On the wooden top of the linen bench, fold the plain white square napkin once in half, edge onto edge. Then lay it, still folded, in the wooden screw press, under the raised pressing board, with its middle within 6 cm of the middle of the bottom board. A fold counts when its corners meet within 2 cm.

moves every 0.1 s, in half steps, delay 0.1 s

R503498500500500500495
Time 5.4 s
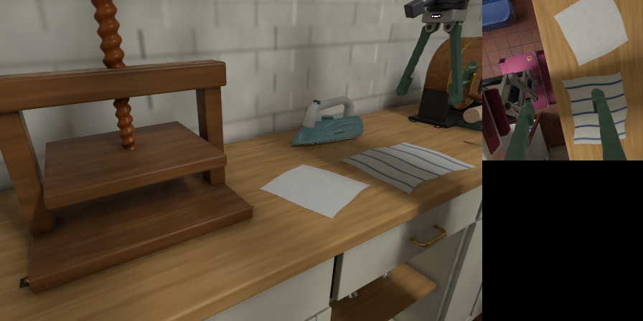C523 R596542410500600501451499587096e644428354

R487508506500498500500
R464522510500494500491
R439534516500490500500
R425542518498486501493
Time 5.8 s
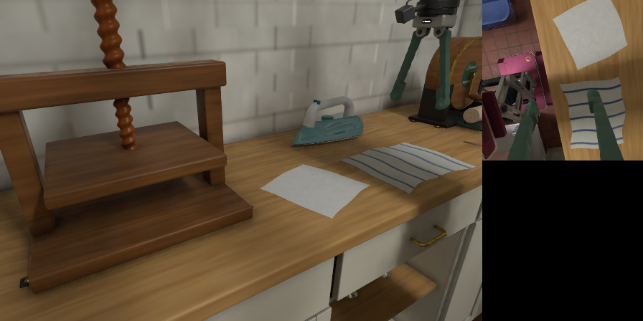C523 R591545411500600501448500585083e642429357

R418546519498486501500
R416546520500486500492
R415546519501486502500
R415546519501486502492
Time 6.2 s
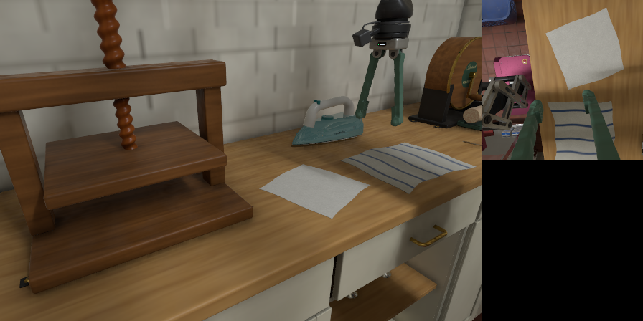C523 R572555415501600500439501579068e629436369

R418546522501486502500
R418550519500486503495
R425554518500486503500
R437560516503488503500
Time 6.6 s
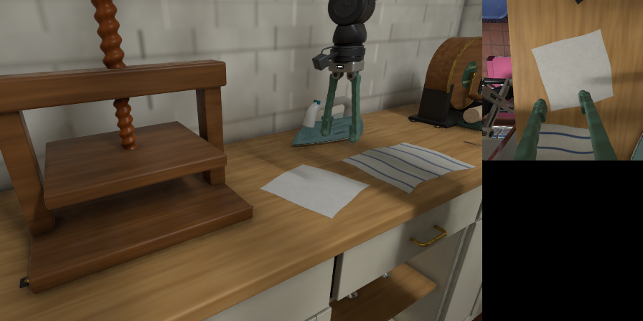C523 R554566419501600499431501573055e615447378

R455568513503492503500
R474578507
R491572505501498502500
R500560503
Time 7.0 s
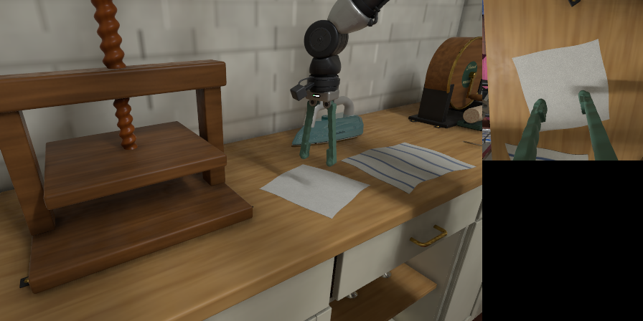C523 R545583421501600500427501569055e603460386

R503536503
R504514502
hold
hold
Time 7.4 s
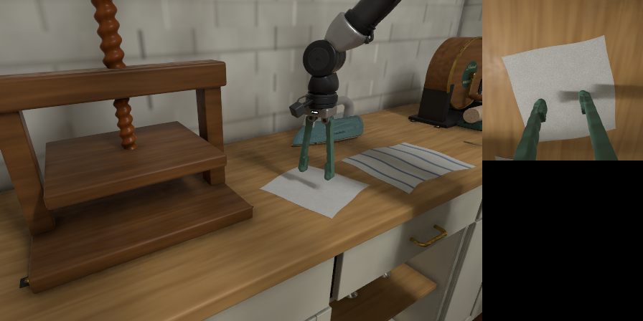C523 R545588421500600500427500569055e602463387

hold
hold
hold
R504498502
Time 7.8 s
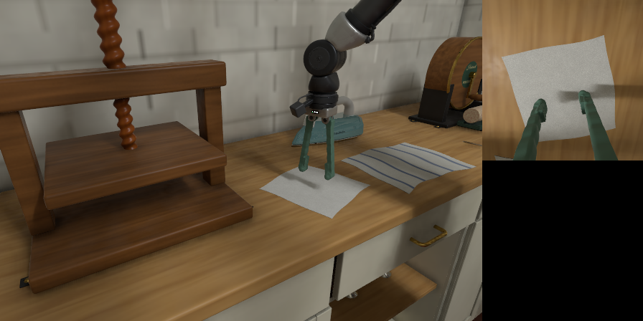C523 R545588421500600500427500569055e602462387

hold
hold
R503500503
R503502503
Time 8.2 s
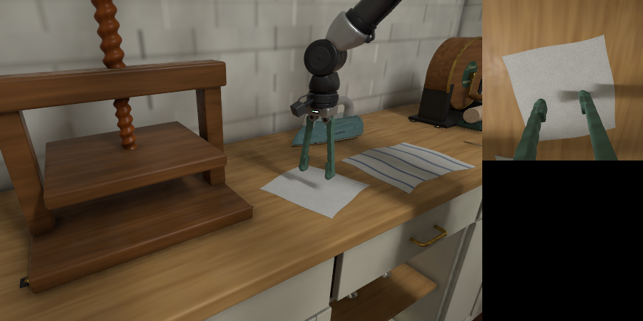C523 R545588421500600500427500569055e602462387

R504506505
R504508507
R505508509
R505508509
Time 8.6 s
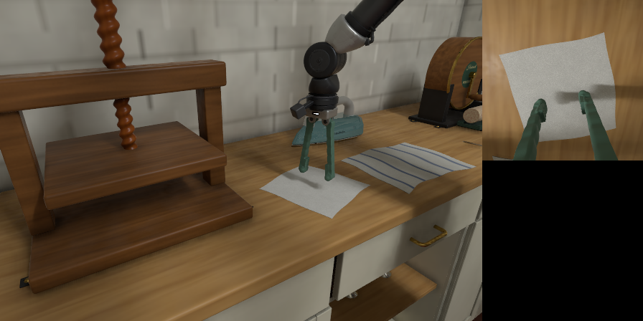C523 R545590422500600500427500569055e602464388

R505508506
R504508505
R503510503
R503512500
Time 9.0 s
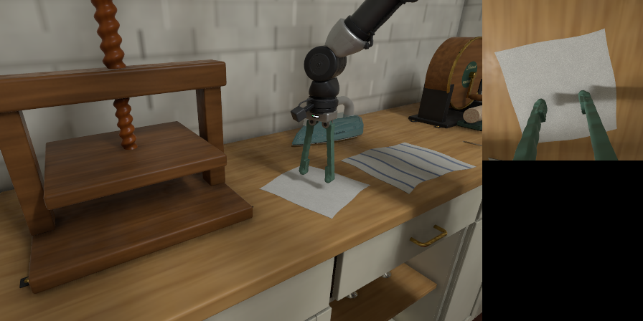C523 R546592423500600500427500569055e601465389

R503510500
R501510502
R501510502
R501510502
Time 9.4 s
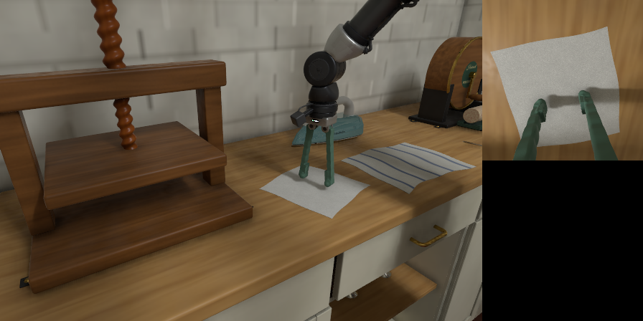C523 R546594423500600500427500569055e600466390

R503510500
R503510500
R504512502
R503510503
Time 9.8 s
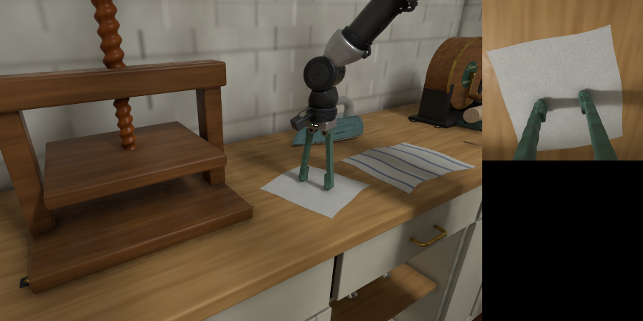C523 R546597423500600500427500569055e600468390

R503498500500500500497
R503498500500500500508
hold
hold
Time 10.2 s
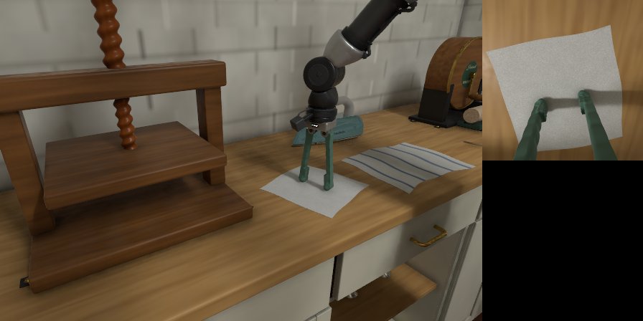C523 R546597423500600500427500569053e600467390

hold
hold
R501500502
R500504503498500501500
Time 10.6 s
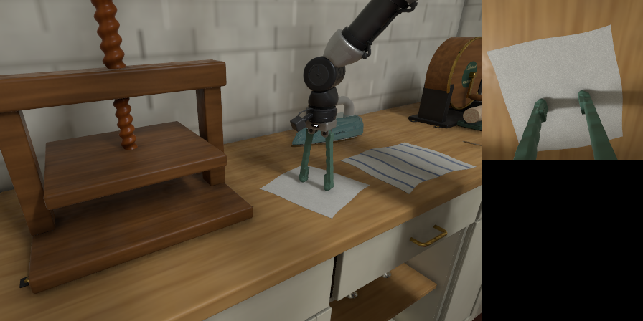C523 R546597423500600500427500569053e600468390

R500510503498502501500
hold
hold
R500508500
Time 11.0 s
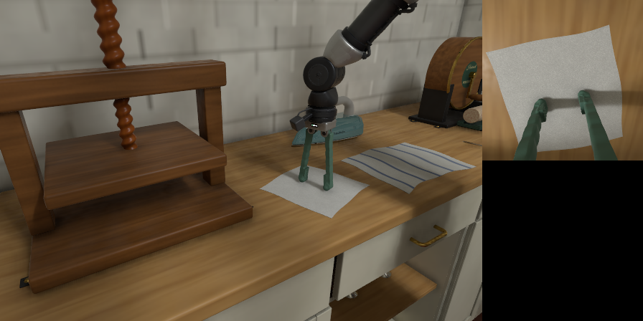C523 R545597423500600500428500569053e600468391

hold
hold
R501506502500500500490
R500506500500500500490
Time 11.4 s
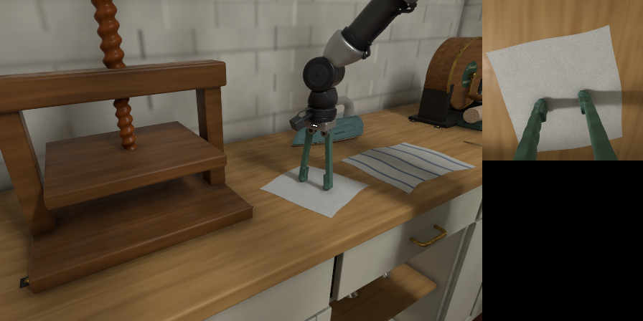C523 R545597423500600500428500569052e599468390

R500508500498500501490
R503508500
R503508500500500500490
R504506502500500500490
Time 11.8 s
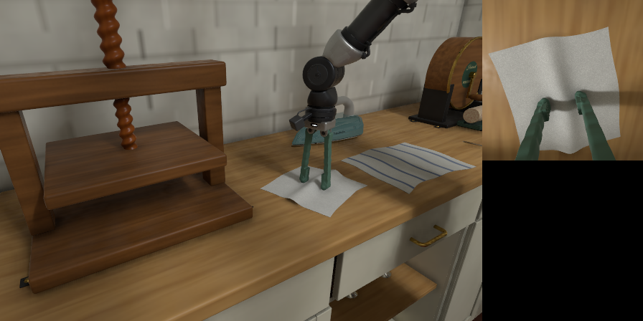C523 R545596423500600500428500569033e599468390

R504508502500500500493
R503506500
R503508500498500501490
R503508500498500501490
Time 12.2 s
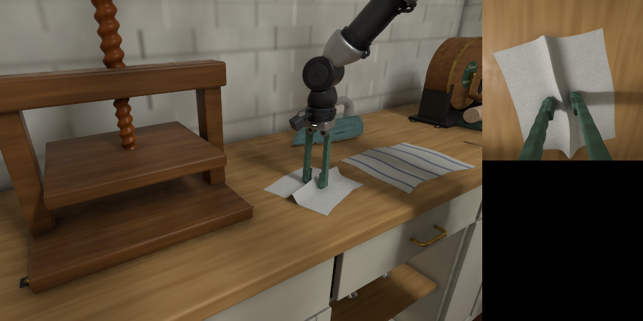C523 R545596423500600500428500569017e600468391

hold
R503506500
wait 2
R504506483500504500500
R504506456500510500500
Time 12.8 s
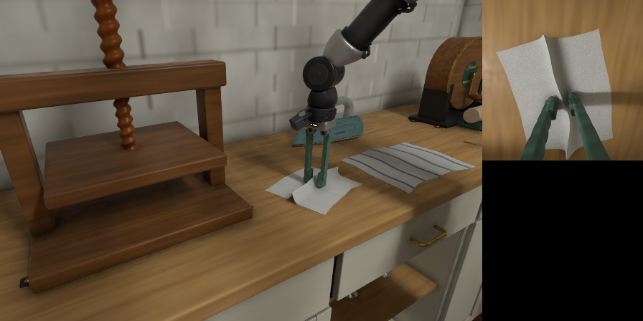C523 R545596423499600500428500569017e599467390

R504506432500514500505
R507506417499518498500
R508506416499518498500
R507506414498518501500
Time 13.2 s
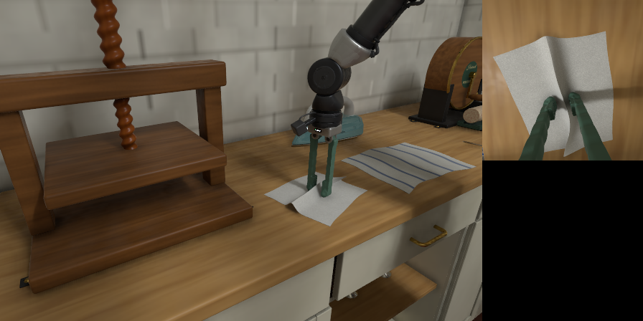C523 R546596408500600500436500577021e597462380

R503506415498518501500
R494506415499518498500
R480506419499516498500
R464506425499512498500
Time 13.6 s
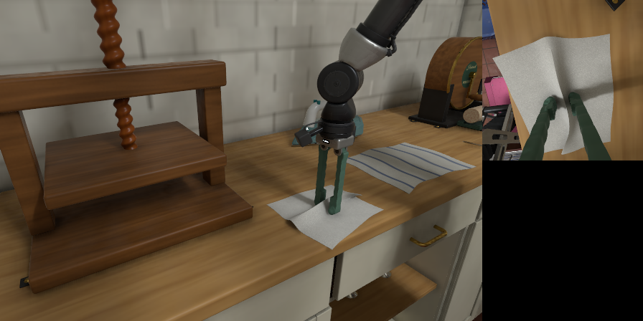C523 R544596390500600500446500584021e593458369

R449506433
R437504443498504501500
R431504452498502501497
R427506453498500501496
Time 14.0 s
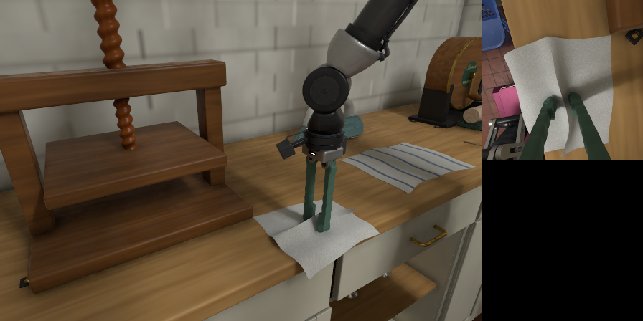C523 R532596377500600500451500587021e586461360

R427506453498500501510
R427506453
R426506455
R426506455498500501490
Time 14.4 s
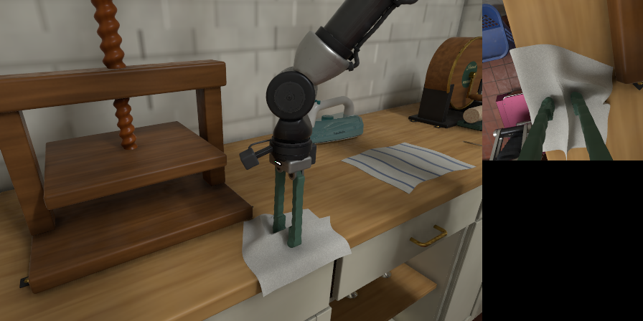C523 R516596368500600500450500587031e579468354

R431506457498500501490
R441506464498500501490
R462506475498500501490
R485506486498500501490
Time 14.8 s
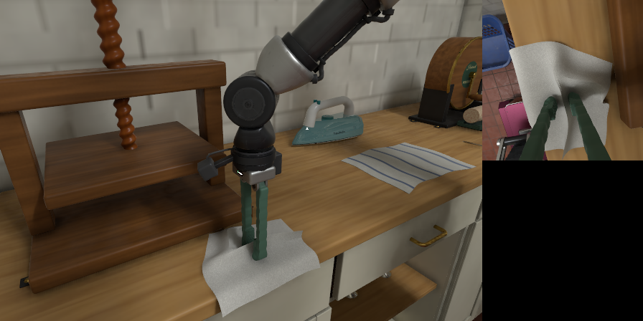C523 R502596360500600500450500587015e573476349

R500506494498500501495
R505506496498500501495
R505506496
R506506495
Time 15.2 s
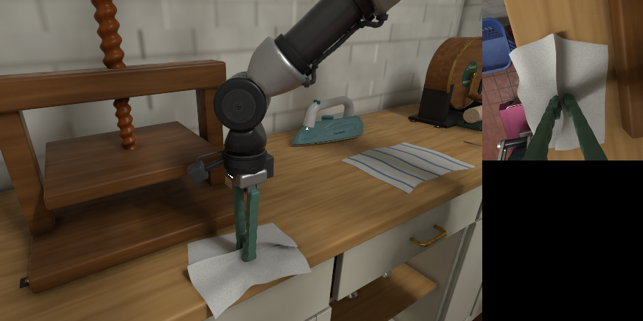C523 R500596358499600500450500587002e573476349

hold
hold
hold
R509476489
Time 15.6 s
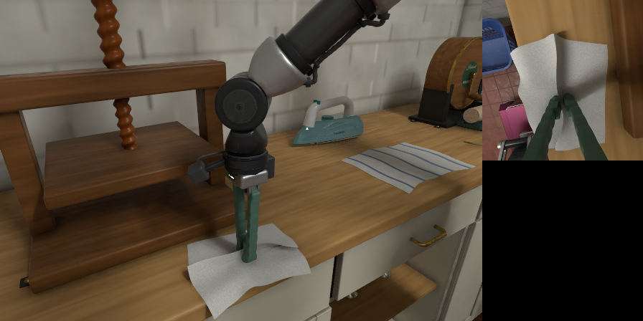C523 R501596358499600500450500587002e573476348

R517450477
R522430470
R525426468
R528430459
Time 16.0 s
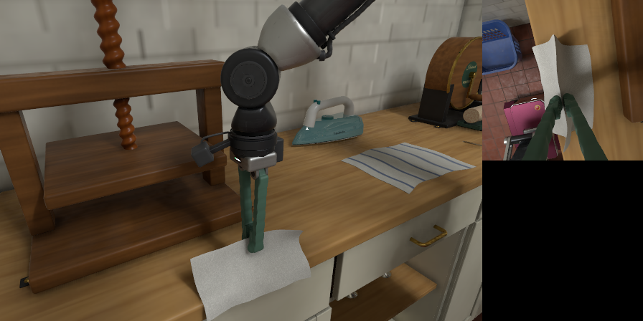C523 R504585353499600500450500587002e577468346

R532440451
R528450457
R520462474
R496492517
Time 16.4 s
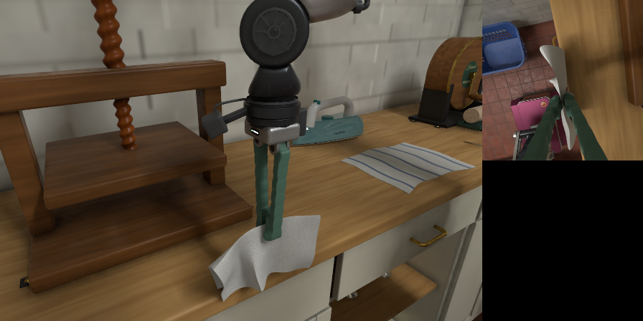C523 R509572343499600500450499587002e586456339

R474520552
R464540569
R465548563
R472550556
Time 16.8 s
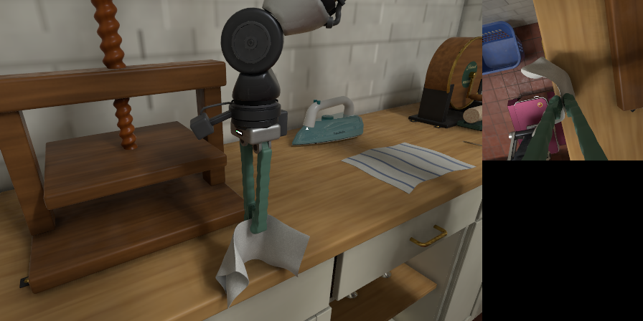C523 R502580355500600499451501587002e579466346

R477552550
R479550543
R483544536
R487538527
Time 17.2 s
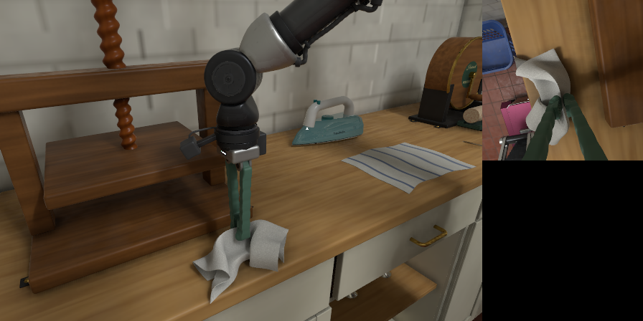C523 R497590363500600499450501587002e574475351

R492532521
R498518513
R502504506
hold
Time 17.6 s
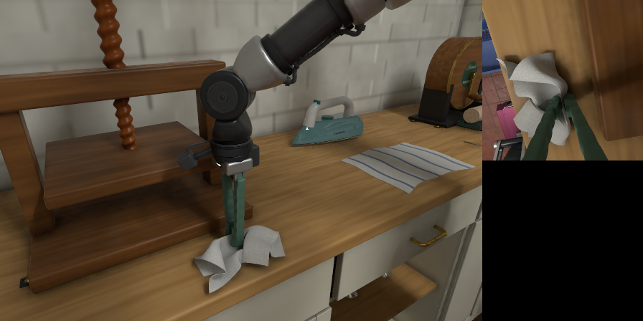C523 R495595367500600500450500587002e571481354

hold
hold
hold
hold
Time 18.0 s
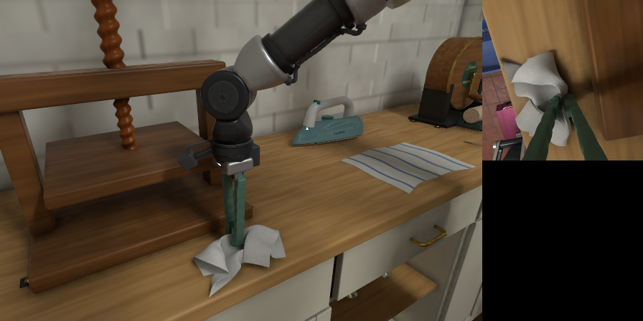C523 R495595367499600500450500587002e571481353

hold
hold
hold
hold
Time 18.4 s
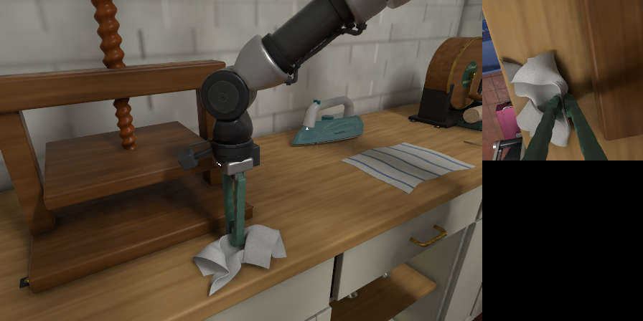C523 R496595367499600500450500587002e571481353

hold
R520494523
R538492544
R555490553
R565494552
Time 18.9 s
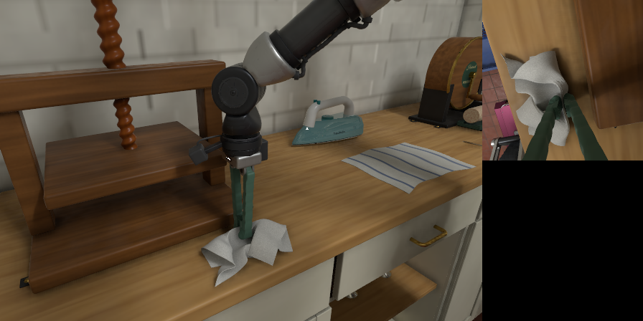C523 R501594373499600500450500587002e573478356

R571496547
R575498546
R574498545
R573500547
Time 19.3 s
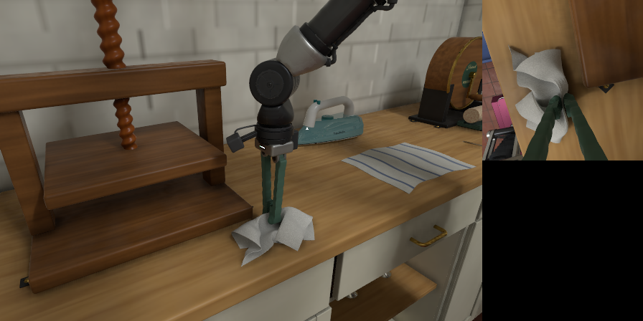C523 R518594384499600500450500587002e583468364

R573500550
R570500553
R564500555
R561500558
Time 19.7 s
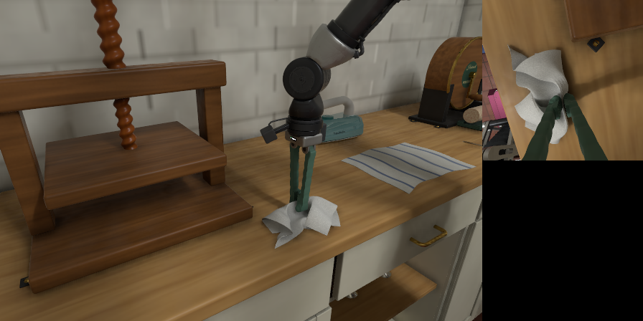C523 R533594395499600500450500587002e590463371

R553500552
R541502538
R525502523
hold
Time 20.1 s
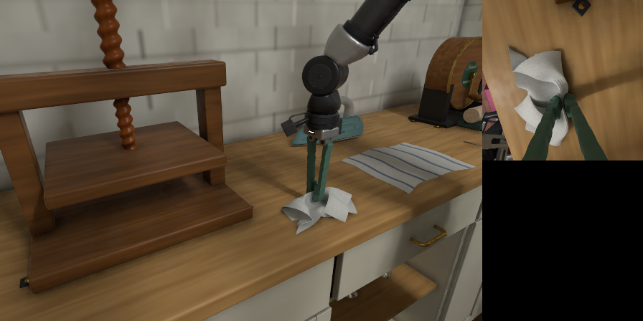C523 R541594403499600499450500587002e594462376

hold
R503498500
hold
hold
hold
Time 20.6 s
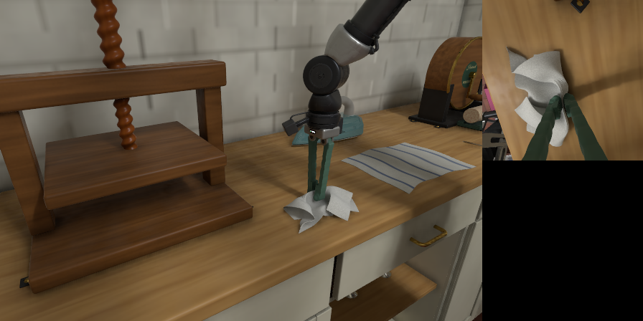C523 R541594403500600500450500587002e595461377

R504500499500490500500
R505500496500478500500
R506498495500470500500
R506498495500466500500
R506498495500464500500
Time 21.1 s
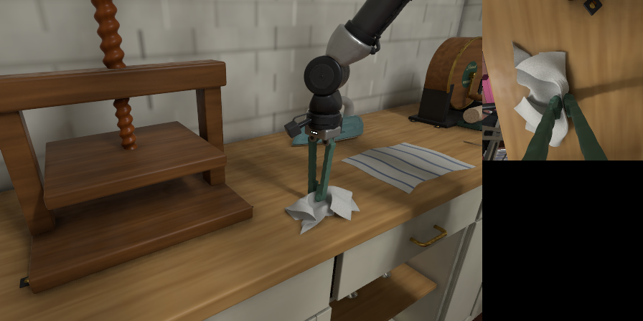C523 R542594402500600500436500577002e596461378

R506500495500464500500
R506500492500464500500
R506498492500466500500
R506498495498464501500
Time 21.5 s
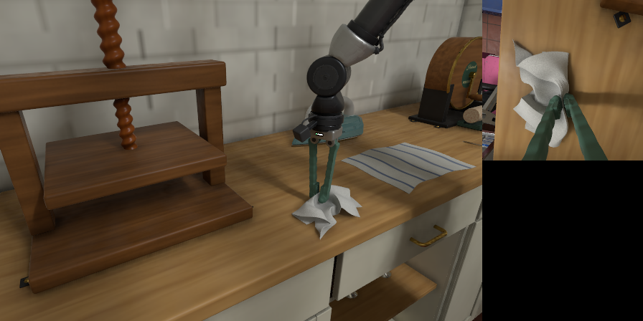C523 R543594401500600500420500560002e597461379

R508500493498464501500
R508500493500466500500
R506498492500466500500
R508498491500466500500
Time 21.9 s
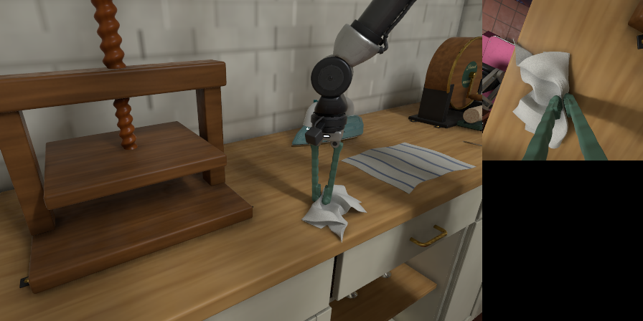C523 R543594398500600500406500533002e599460381

R509498489500466500500
R511500488500466500500
R511500485500468500500
R512498484500468500500
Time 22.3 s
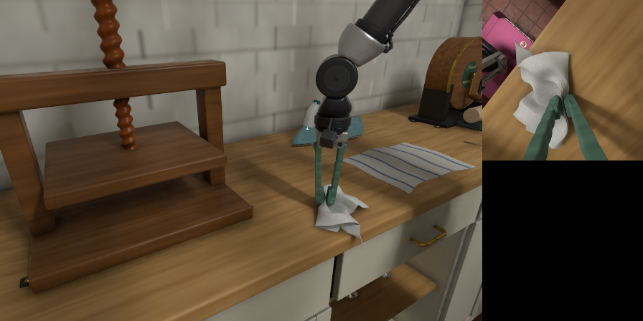C523 R545594396500600500400500508002e601459382

R514498482498468501500
R516500476498470501500
R519500470500470500500
R519498467500470500500
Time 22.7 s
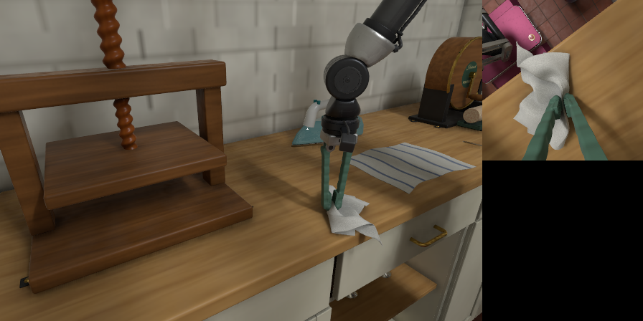C523 R548594390500600500401500483002e603457381

R521498466500470500500
R523500466499470498500
R521498466499472498500
R517498471500476500500
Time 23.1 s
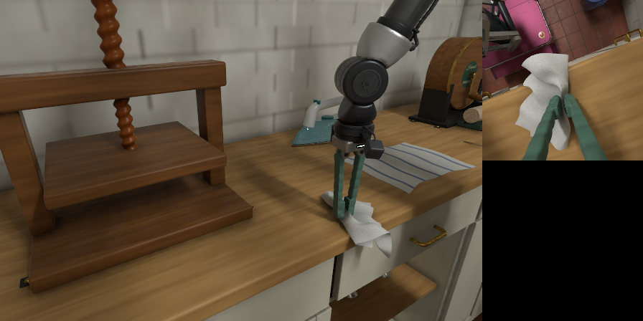C523 R551594383500600500407500464002e604455380

R516500478500480500500
R509500489
R504498499500496500500
R501498502
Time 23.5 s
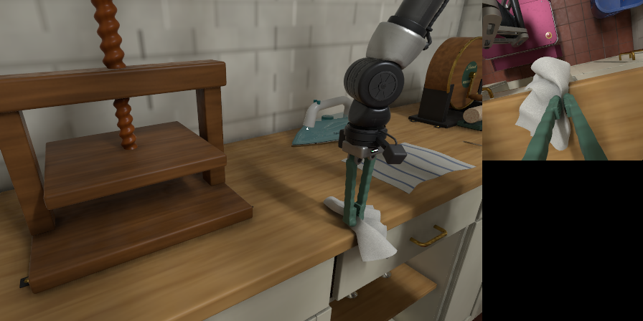C523 R554594378500600500413500451002e604454378

hold
hold
hold
hold
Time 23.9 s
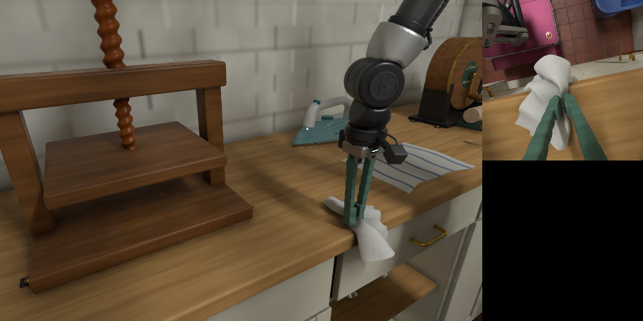C523 R554594378500600500413500451002e604454378

hold
hold
hold
hold
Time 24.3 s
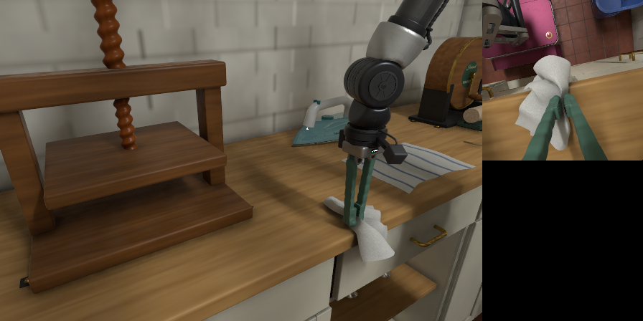C523 R554594378500600500413500451002e604454378

R504498502503500492500
R504498502510498484500
R504498502514498477500
R506496500516498473500
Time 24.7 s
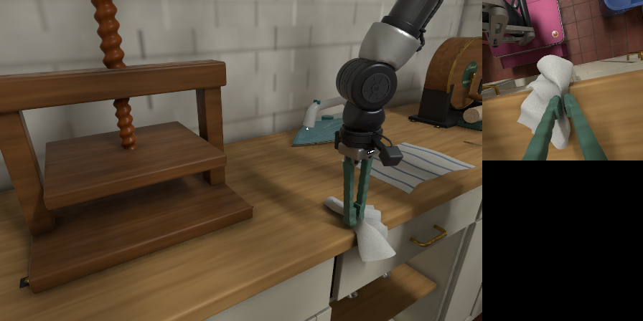C523 R554594378511599506414513450002e599455373

R507496502517498471500
R504496502517498471500
R506498500519498470500
R506496500519498470500
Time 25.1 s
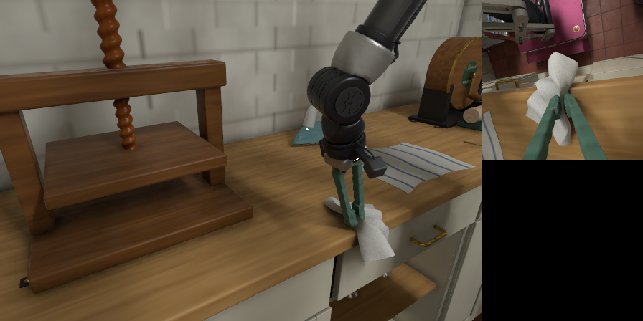C523 R555594379532593519420537452002e589461365

R506496500517498471500
R507498502519496470500
R507498502519496470500
R506498500520496472500
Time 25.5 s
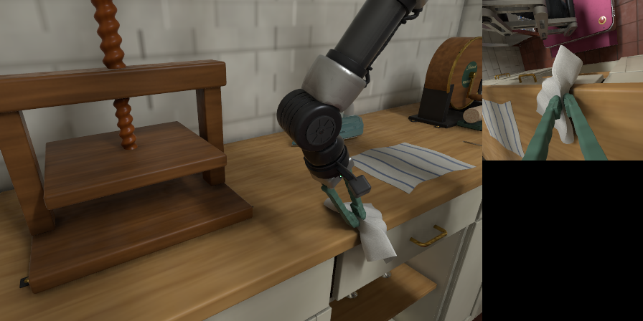C523 R556593379551580532432560457002e579470358

R507498502519496473500
R507498502519498473500
R507498502519498473500
R507498502519496473500
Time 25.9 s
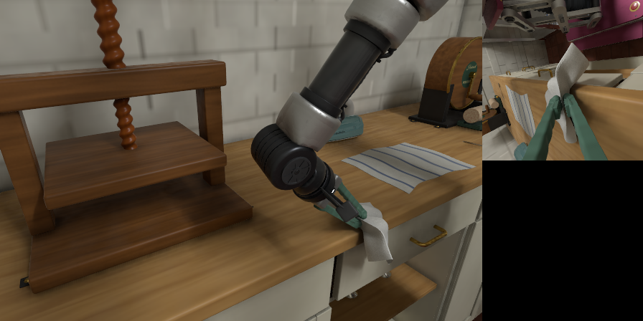C523 R557593379565563543447578466002e570482351

R506498500514496477500
R504498502510498484500
R505498503506498492500
hold
